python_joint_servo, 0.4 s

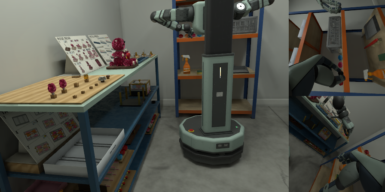R joints 146 73 40 132 46 -15 -87, 388 -220 968, 0 1 -100, 51 86 1, 81, tips 12 -11 103, 18 89 104, 4 89 105, -11 90 102. L joints 97 42 56 133 -21 60 -135, 503 43 969, 76 7 -64, -42 80 -42, 3, tips 13 -28 105, 13 -51 106, 6 -37 56, -8 -35 49. Torso joints 709. Base. Camera -1620 580 1026, 96 -2 -28, -5 -100 -7
right.servo_j([2.551, 1.268, 0.701, 2.300, 0.795, -0.262, -1.510])
right.gripper.move(0.081)
right.move_thumb(0.012, -0.011, 0.103)
right.move_index(0.018, 0.089, 0.104)
right.move_middle(0.004, 0.089, 0.105)
right.move_ring(-0.011, 0.090, 0.102)
left.servo_j([1.698, 0.732, 0.984, 2.314, -0.373, 1.052, -2.362])
left.gripper.move(0.003)
left.move_thumb(0.013, -0.028, 0.105)
left.move_index(0.013, -0.051, 0.106)
left.move_middle(0.006, -0.037, 0.056)
left.move_ring(-0.008, -0.035, 0.049)
torso.move(0.709)
base.move(0.000, 0.000, 0.000)

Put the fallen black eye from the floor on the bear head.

right.servo_j([2.556, 1.271, 0.702, 2.306, 0.799, -0.260, -1.509])
right.gripper.move(0.080)
right.move_thumb(0.013, -0.010, 0.103)
left.servo_j([1.698, 0.734, 0.982, 2.319, -0.382, 1.054, -2.372])
left.gripper.move(0.000)
left.move_thumb(0.013, -0.035, 0.103)
left.move_index(0.014, -0.045, 0.103)
base.move(-0.048, 0.064, 0.138)
